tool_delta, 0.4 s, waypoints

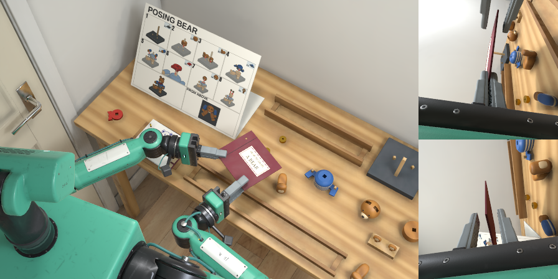R 35 1373 681, 74 0 67, 0 100 0, 30. L -21 1373 774, 98 0 -21, 0 100 0, 2. Base. Camera 1522, -4 86 52, 100 4 0

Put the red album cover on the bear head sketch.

R500500501500516500500 L500501498501495501498 B500500500
